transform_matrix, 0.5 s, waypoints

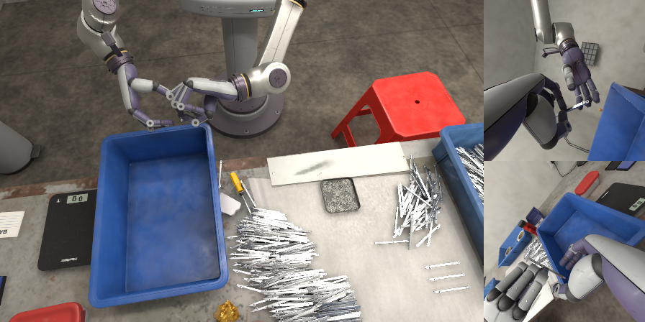R 738 -117 932, 15 92 -35, 80 -32 -51, 40, tips 17 24 137, 25 79 138, 6 80 138, -14 81 134. L 774 -91 946, 69 -58 -44, 21 74 -64, 0, tips 18 -41 113, 23 -56 114, 6 -33 87, -11 -28 77. Camera 1131 94 1488, -43 -4 -90, -6 100 -2
right matrix: 0.586 0.796 0.150 0.738 0.205 -0.325 0.923 -0.117 0.784 -0.510 -0.354 0.932; gripper: 0.040; thumb: 0.017 0.024 0.137; index: 0.025 0.079 0.138; middle: 0.006 0.080 0.138; ring: -0.014 0.081 0.134
left matrix: -0.695 0.214 0.686 0.774 -0.345 0.738 -0.580 -0.091 -0.630 -0.640 -0.439 0.946; gripper: 0.000; thumb: 0.018 -0.041 0.113; index: 0.023 -0.056 0.114; middle: 0.006 -0.033 0.087; ring: -0.011 -0.028 0.077

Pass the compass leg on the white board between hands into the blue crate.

right matrix: 0.581 0.793 0.186 0.741 0.256 -0.394 0.883 -0.114 0.773 -0.465 -0.432 0.928; gripper: 0.029; thumb: 0.017 0.032 0.136; index: 0.025 0.074 0.138; middle: 0.005 0.076 0.138; ring: -0.014 0.073 0.134
left matrix: -0.695 0.214 0.686 0.774 -0.346 0.738 -0.580 -0.091 -0.630 -0.640 -0.439 0.946; thumb: 0.018 -0.043 0.112; index: 0.023 -0.053 0.112; middle: 0.005 -0.033 0.087; ring: -0.011 -0.029 0.078
